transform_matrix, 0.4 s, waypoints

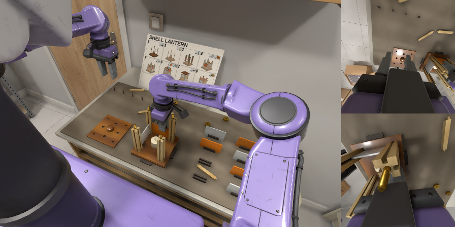R 448 55 85, 0 0 -100, 100 0 0, 2. L 519 341 218, 0 0 -100, 0 -100 0, 40. Base. Camera 39 -136 626, 65 26 -71, 40 -92 3
right matrix: 0.003 1.000 0.002 0.448 1.000 -0.003 -0.002 0.055 -0.002 0.002 -1.000 0.085; gripper: 0.002
left matrix: 1.000 -0.001 0.000 0.519 -0.001 -1.000 0.001 0.341 0.000 -0.001 -1.000 0.218; gripper: 0.040
base: 0.000 0.000 0.000

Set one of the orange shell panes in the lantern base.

right matrix: 0.003 1.000 0.003 0.448 1.000 -0.003 -0.002 0.055 -0.002 0.003 -1.000 0.082; gripper: 0.024
left matrix: 1.000 -0.001 -0.001 0.519 -0.001 -1.000 0.000 0.341 -0.001 0.000 -1.000 0.218
